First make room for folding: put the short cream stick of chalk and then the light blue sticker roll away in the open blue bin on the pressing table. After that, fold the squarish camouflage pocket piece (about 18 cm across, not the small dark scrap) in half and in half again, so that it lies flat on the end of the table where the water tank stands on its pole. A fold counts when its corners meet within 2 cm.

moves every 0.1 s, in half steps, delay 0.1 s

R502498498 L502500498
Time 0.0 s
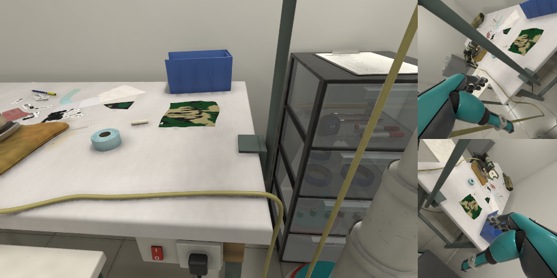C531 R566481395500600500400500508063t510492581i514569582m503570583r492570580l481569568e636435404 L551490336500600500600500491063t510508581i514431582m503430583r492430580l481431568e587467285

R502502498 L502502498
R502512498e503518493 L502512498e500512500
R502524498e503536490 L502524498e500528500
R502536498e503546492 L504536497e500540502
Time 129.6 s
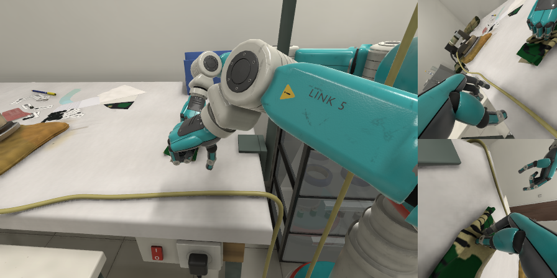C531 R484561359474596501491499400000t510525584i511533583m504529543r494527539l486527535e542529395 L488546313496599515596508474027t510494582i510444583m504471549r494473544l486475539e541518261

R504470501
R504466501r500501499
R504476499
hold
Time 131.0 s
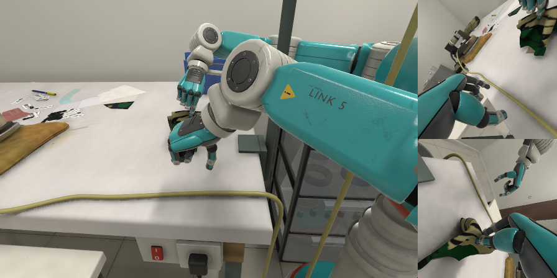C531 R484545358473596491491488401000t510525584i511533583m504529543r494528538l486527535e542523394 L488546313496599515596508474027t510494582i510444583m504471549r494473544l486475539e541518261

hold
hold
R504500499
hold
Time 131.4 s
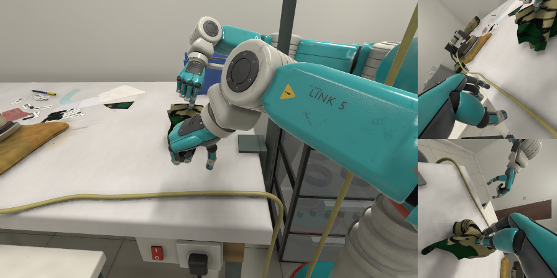C531 R484543358473595487491485402000t510525584i511533583m504529543r494528538l486527535e542523395 L488546313496599515596508474027t510494582i510444583m504471549r494473544l486475539e541518261

hold
hold
hold
hold
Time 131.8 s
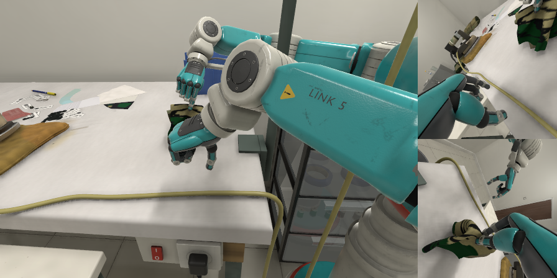C531 R484543358473595487491485402000t510525584i511533583m504529543r494528538l486527535e542523395 L488546313496599515596508474027t510494582i510444583m504471549r494473544l486475539e541518261

hold
hold
hold
R505496489486500502500
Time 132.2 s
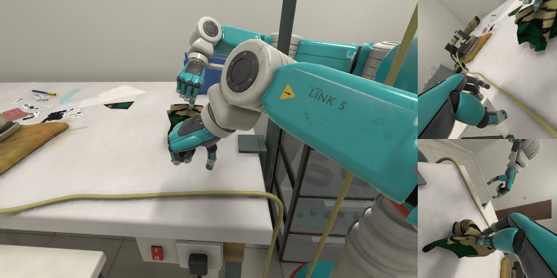C531 R484543358473595487491485402000t510525584i511533583m504529543r494528538l486527535e542523395 L488546313496599515596508474027t510494582i510444583m504471549r494473544l486475539e541518261

R505494481470500504500
R505496481464500505500
R506498485464500503500
R505504495470500502500
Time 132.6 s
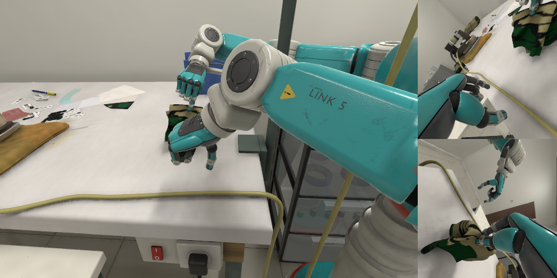C531 R485542354471588463492459409000t510524584i511533583m504529543r494528538l486527535e543529397 L488546313496599515596508474027t510494582i510444583m504471549r494473544l486475539e541518261

R507510505476500501500e503520506
R509516519484498500500
R510520529
R509520535498500500500
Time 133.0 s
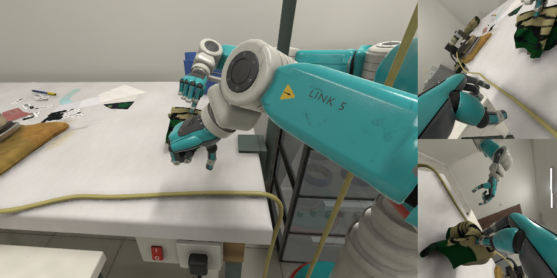C531 R485546358471584455493451413000t510524584i511533583m504529543r494528538l486527535e545533400 L488546313496599515596508474027t510494582i510444583m504471549r494473544l486475539e541518261

R509520537
R509522535
R509524533
R506526529
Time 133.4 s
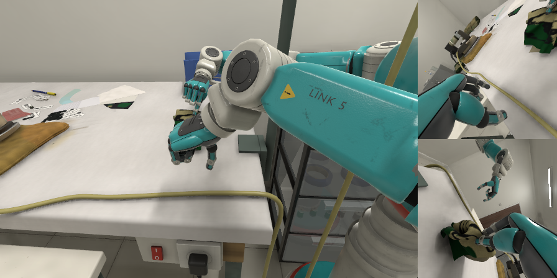C531 R486551366471584454493450413000t510524584i511533583m504529543r494528538l486527535e547535402 L488546313496599515596508474027t510494582i510444583m504471549r494473544l486475539e541518261

R506528527
R508528525
R507528523
R507526519
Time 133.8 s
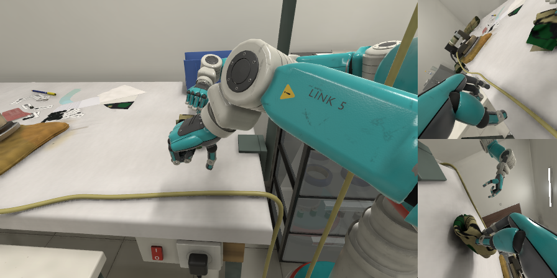C531 R487557371471584454493450413000t510524584i511533583m504529543r494528538l486527535e548538402 L488546313496599515596508474027t510494582i510444583m504471549r494473544l486475539e541518261

R506524515
R506520513
R506516511
R507508505
